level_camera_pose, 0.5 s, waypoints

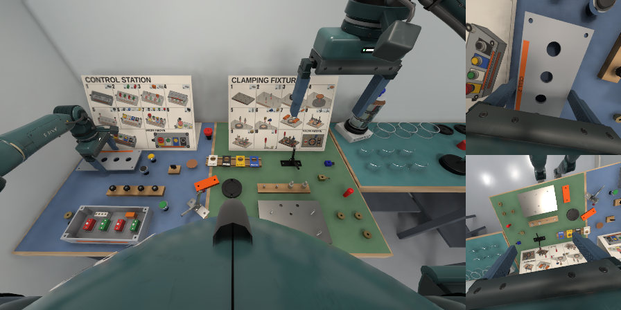R 176 189 271, 0 100 0, -100 0 0, 110. L -493 531 426, 0 100 0, 2 0 -100, 100. Base. Head 0 50. Camera 1430, 0 77 64, 100 0 0
R544547318500600500400500500110 L377633356500600500502500400100 B500500500 E500500

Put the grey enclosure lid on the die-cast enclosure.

L382618345500600500566500425090 E499500
